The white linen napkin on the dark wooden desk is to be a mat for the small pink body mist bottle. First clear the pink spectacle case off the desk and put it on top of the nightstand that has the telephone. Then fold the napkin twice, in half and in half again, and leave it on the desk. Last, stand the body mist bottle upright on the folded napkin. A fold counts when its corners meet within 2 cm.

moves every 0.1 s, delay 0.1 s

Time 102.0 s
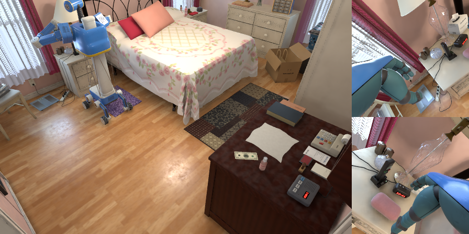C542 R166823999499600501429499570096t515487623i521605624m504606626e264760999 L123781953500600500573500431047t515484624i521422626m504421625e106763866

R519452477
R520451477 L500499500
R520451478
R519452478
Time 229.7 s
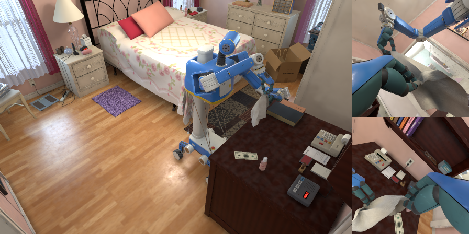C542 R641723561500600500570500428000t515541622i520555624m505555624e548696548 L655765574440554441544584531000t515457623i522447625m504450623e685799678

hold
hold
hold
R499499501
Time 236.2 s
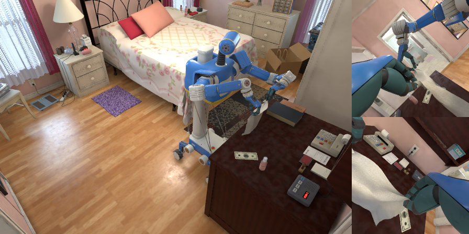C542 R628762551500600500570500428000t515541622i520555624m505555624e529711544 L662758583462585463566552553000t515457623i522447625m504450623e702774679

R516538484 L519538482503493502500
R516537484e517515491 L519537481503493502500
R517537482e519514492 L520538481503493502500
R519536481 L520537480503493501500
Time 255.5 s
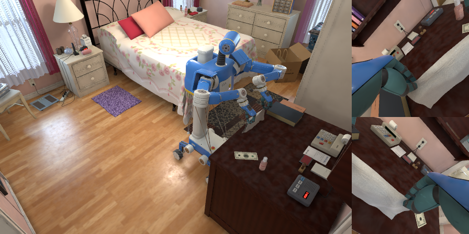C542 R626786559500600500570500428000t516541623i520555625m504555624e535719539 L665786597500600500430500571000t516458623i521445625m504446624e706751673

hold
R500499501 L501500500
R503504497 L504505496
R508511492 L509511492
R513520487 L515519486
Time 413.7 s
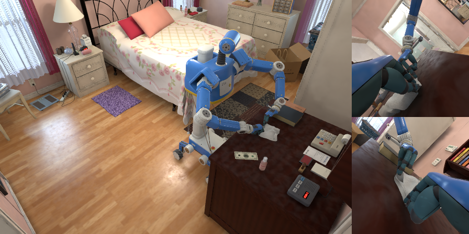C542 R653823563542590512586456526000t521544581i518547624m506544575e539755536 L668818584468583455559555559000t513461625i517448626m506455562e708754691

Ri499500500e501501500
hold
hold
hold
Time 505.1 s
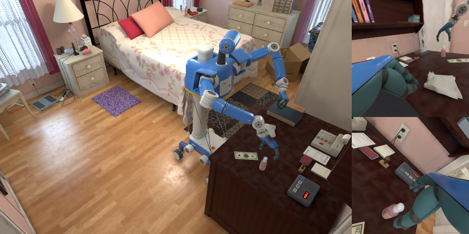C542 R640786487500600500572500430080t515500624i521594625m504597625e547719537 L697795609454577455459527587000t513460623i522453625m504451625e701726724

R513501535499493499500t500513500i500487500m500488500e501497501
R515500539500492499500t500513500i500488500m500488500e503497501
R516501541500492499500t500512500i500488500m500488500e505496501
R516501541500492499500t500510500i500488500m500488500
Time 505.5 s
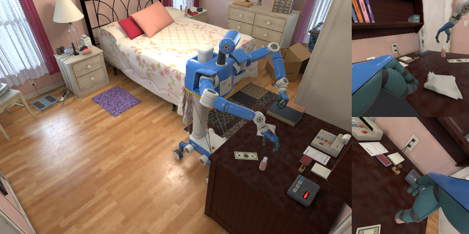C542 R646787501502600499578498438050t515516624i521579625m504582625e547717538 L697795609454576455459527587000t513460623i522453625m504451625e701726724

R515502541500491499500t500509500i500488500m500488500
R515503541499491499500t500509500i500495500m500488500
R514506541499491499500t500504500i500495500m500495500 Lt501497500
R513508541500491499500t500503500i500497500m500495500
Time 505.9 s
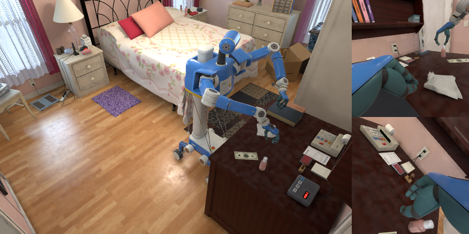C542 R653788518503600498585496448026t515527624i521567625m504568625e549717538 L697795609454576455459527587000t513460623i522453625m504451625e701726724

R512511539500491499500t500499500i500499500m500499500e513501500 Li500498500
R512512539500491499500t500504499i500497499m500498499 Li500498500
R511513540500492499500t500502500i500499500m500498500
R510514539500492499500t500505499i500496499
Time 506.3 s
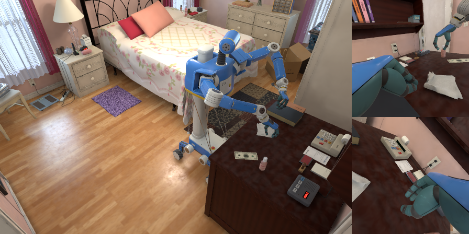C542 R658792532504600498591495458022t515528624i521565625m504565625e554717538 L697795609454576455459527587000t513460623i522453625m504451625e701726724

R510515539499491499500t501509497i500494498m500497499
R510515539499491499500t500499500i500501500m500501500
R510515539500491498500t500497501i500503501m500501500
R509516538500491498500m500501501e518512500 Lt501498499
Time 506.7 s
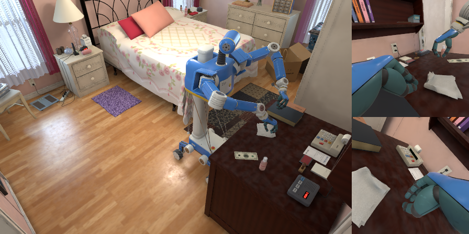C542 R663800550506600498595493471014t516533623i521561624m504563625e560721537 L697795609454576455459527587000t513460623i522452625m504451625e701726724

R507519532500492499500 Li500497500
R506520524500494499500
R504523516
R501522508500499500500
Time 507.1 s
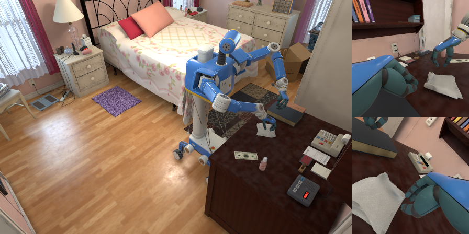C542 R667808562508600498598492481019t515530624i521564625m504564625e567727537 L697795609454576455459527587000t513460623i522452625m504451625e701726724

R499519504
R499513501
R499506501 Li501497500
hold
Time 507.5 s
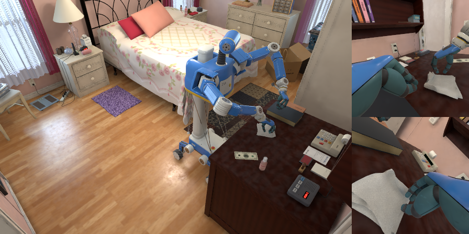C542 R667816563507600498598492481019t515530624i521564625m504564625e570733537 L697795609454576455459527587000t513460623i521452625m504451625e701726724

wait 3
R498498499
R498498498
hold
hold
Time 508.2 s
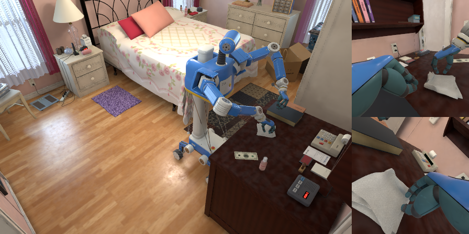C542 R667816563508600498598492481019t515530624i521564625m504564625e570734537 L697795609454576455459527587000t513460623i522452625m504451625e701726724

hold
R499503500
R498508500
R498511500
R499510500e502507500
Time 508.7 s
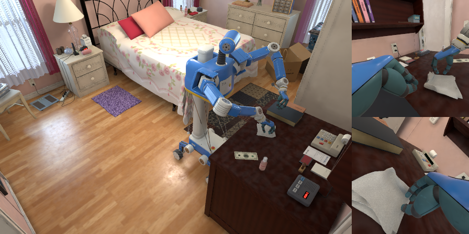C542 R667817563508600498598492481019t515530624i521564625m504564625e570735537 L697795609454576455459527587000t513460623i522452625m504451625e701726724

R499507500e504505501
R499505501e504504501
Re501502500
hold
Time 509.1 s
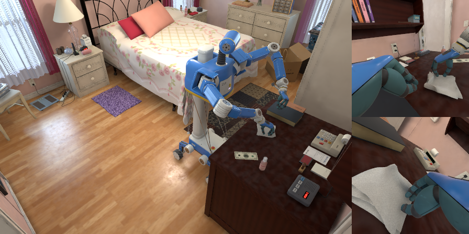C542 R667821563508600498598492481019t515530624i521564625m504564625e570737537 L697795609454576455459527587000t513460623i522452625m504451625e701726724

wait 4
Rt500500501
R499500501
hold
hold
hold
R501500499t500487500i500511500m500511500
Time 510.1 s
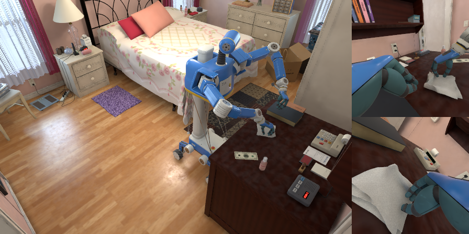C542 R667821563508600498598492481018t515530625i521564625m504564625e571738537 L697795609454576455459527587000t513460623i522452625m504451625e701726724

R503500499t501471499i500523500m500523500
R503500499t501468498m500520500
R502500499t501472497i500514500m500513500
R502500499t501480497i500507500
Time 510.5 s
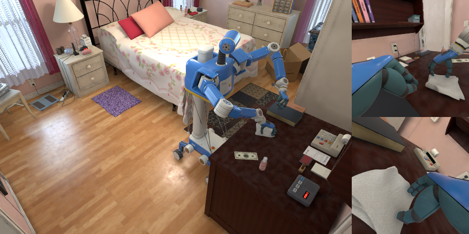C542 R668821563508600498598492481056t515511625i521581625m504582626e572738537 L697795609454576455459527587000t513460623i522452625m504451625e701726724

R502500499i500505500
R502499499t500504502i500497500m500498500
R503498499t499517503i500490500m500495500
R503498499t500525502i500486499m500494499
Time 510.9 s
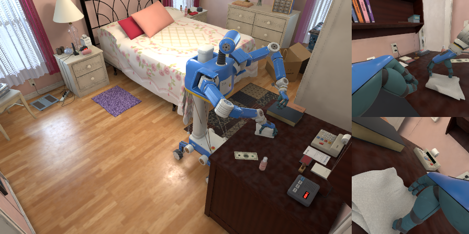C542 R670821563507600498598492481075t516495623i521586626m504585626e573738537 L697795609454576455459527587000t513460623i522452625m504451625e701726724

R503499499
R502500500t500513499i500494499m500495499
R503500500t499493500i500512501m500506501
R503499499t499488500i500513501m500507501
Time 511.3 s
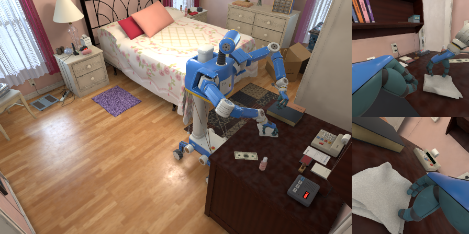C542 R671821562507600498598493481045t516517624i521574625m504580625e574738538 L697795609454576455459527587000t513460623i522452625m504451625e701726724

R502499499t499487499
R501499499t500490499
Li500498500
R500499500
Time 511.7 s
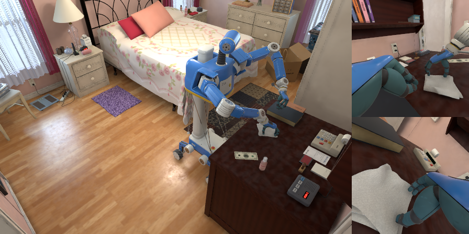C542 R672821562507600498598493481067t515504624i521587626m504586626e575738538 L697795609454576455459527587000t513460623i522452625m504451625e701726724

hold
Rt500500501
Rt500501501
Rt500502501
Rt500503500
R499497500
R499490499t501503500
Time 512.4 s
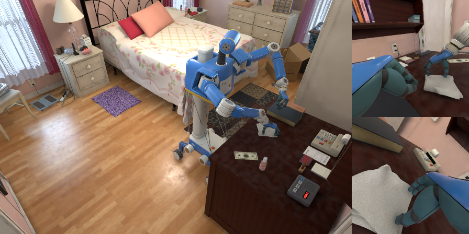C542 R673821562507600498598492481068t515503625i521587626m504586626e575738538 L697795609454576455459527587000t513460623i522452625m504451625e701726724

R500481498t501503500
R500472495t500502500e498479501
R500468492t500501500e497473502 Li501497500
R500472491
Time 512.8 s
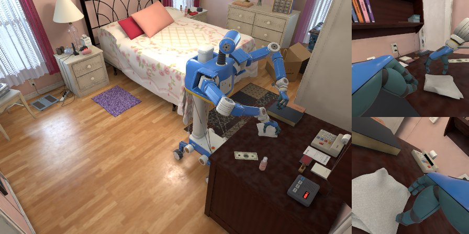C542 R673815561508600498598492481065t515507625i521587626m504586626e574733538 L697795609454576455459527587000t513460623i522452625m504451625e701726724

R500479493
R500488496
hold
hold
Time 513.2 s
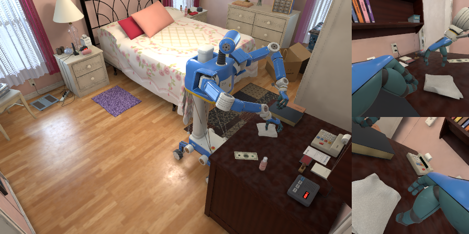C542 R673806558508600498598492481065t515507625i521587626m504586626e573726539 L697795609454576455459527587000t513460623i522453625m504451625e701726724

R495494493500501500500t500499500m500501500
R491490484500504500500
R485483472500507500500
R480479463501509501500
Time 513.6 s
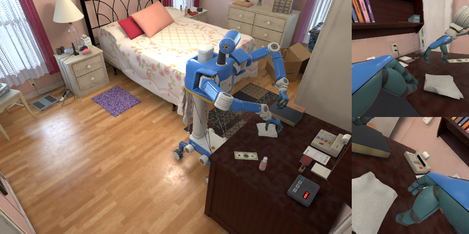C542 R672804554507600498597492477066t515506625i521587626m504587626e571725538 L697795609454576455459527587000t513460623i522453625m504451625e701726724

R478476456501510501500e475483499
R477475454501511501500e476484500
R476476452500512501500e477486501
R476479451500512502500
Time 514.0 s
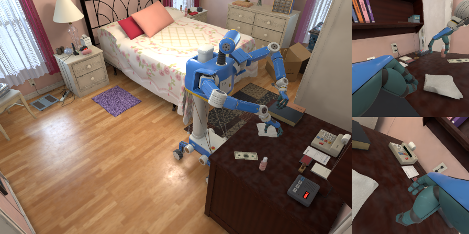C542 R663794536506600499593494463066t515506625i521587626m504587626e560718538 L697795609454576455459527587000t513460623i522453625m504451625e701726724

R476484451501512502500
R476486450501512501500
R475490449500512501500
R475493449500512501500e490501500
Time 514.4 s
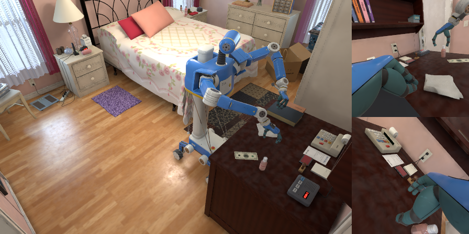C542 R653788515503600499585496448066t515506625i521587626m504587626e552716538 L697795609454576455459527587000t513460623i522453625m504451625e701726724

R475494449501512502500e494501500
R476495448501512502500e497504499
R477499451500511501500e500506498
R479504457500510501500
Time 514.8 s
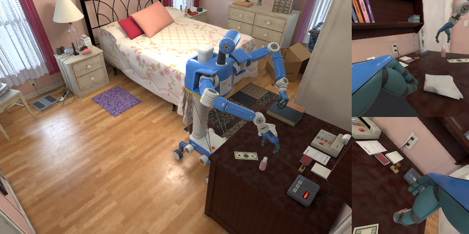C542 R643787494501600500575499434066t515506625i521587626m504587626e548717538 L697795609454576455459527587000t513460623i522452625m504451625e701726724

R486509472500507501500
R494513488
R498510497
hold
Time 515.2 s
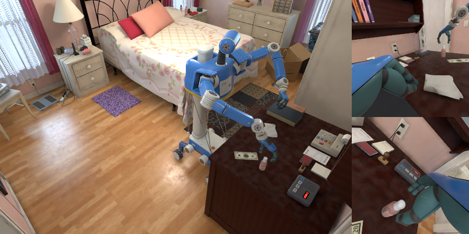C542 R639791484500600500570500428066t515506625i521587626m504587626e549720537 L697795609454577455459527587000t513460623i522452625m504451625e701726724

hold
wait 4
R500498502
hold
hold
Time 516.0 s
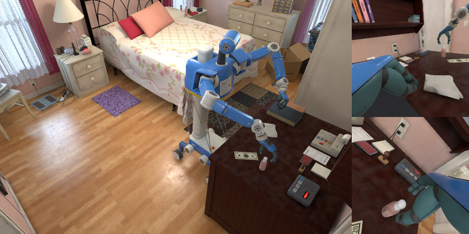C542 R639792484500600500570500428066t515506625i521587626m504587626e549720537 L697795609454577455459527587000t513460623i522452625m504451625e701726724

Li500498500
hold
R499502500
R499508500
R499516501
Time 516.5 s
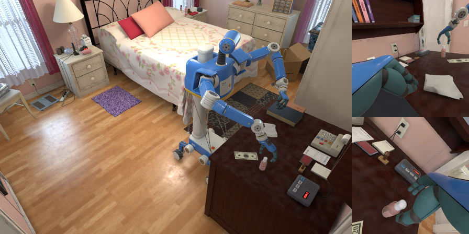C542 R639792484500600500570500428066t515506625i521587626m504587626e549721537 L697795609454577455459527587000t513460623i522453625m504451625e701726724

R499524501
R499529500
R499531500
R499526501e508511498
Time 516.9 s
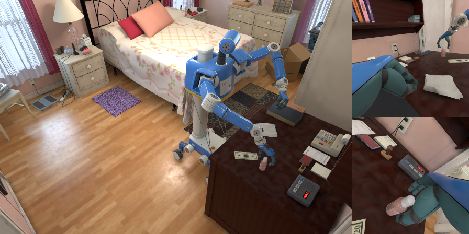C542 R639803484500600500570500428066t515506625i521587626m504587626e550725536 L697795609454577455459527587000t513460623i522453625m504451625e701726724

R499519501e507507499 Li501497500
R499510501
R499504501
hold
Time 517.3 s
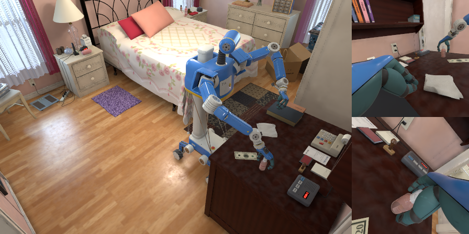C542 R639810484500600500570500428066t515506625i521587626m504587626e553728535 L697795609454577455459527587000t513460623i522453625m504451625e701726724

hold
hold
Rt500511500i500489500m500488500
hold
Rt500511500i500489500m500488500
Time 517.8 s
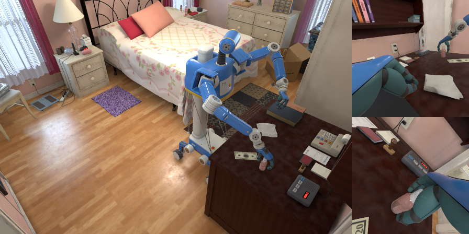C542 R639811484500600500570500428055t515511625i521581626m504582626e553728535 L697795609454577455459527587000t513460623i522453625m504451625e701726724

Rt500510500i500487500m500487500
Rt500510500i500488500m500489500
Rt500510500i500494500m500494500
Rt500501499i500498499m500499499
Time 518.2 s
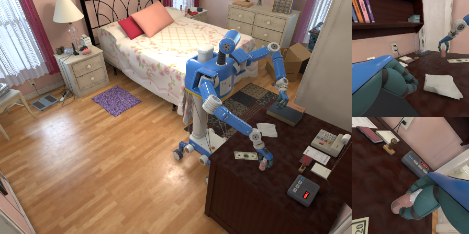C542 R639810484500600500570500428032t515521625i521569626m504568626e553728535 L697795609454577455459527587000t513460623i522453625m504451625e701726724

Rt501506498i500495498m500498498
Rt501511497i499491497m500496498
Rt501513497i499491498
Rt501514497i499491498m500495499
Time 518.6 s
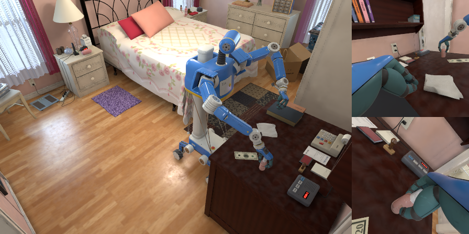C542 R639811484500600500570500428031t515521624i521568625m504567625e553728535 L697795609454577455459527587000t513460623i522453625m504451625e701726724

hold
Ri500490498
hold
hold
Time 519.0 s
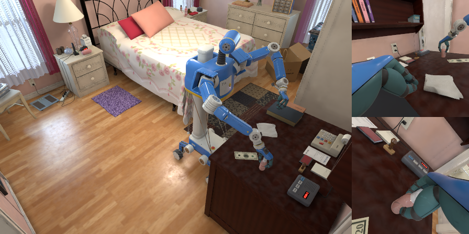C542 R639811484500600500570500428030t515522624i521568626m504567625e553728535 L697795609454577455459527587000t513460623i522453625m504451625e701726724

R499490501
R500481502
R501467505
R503459512
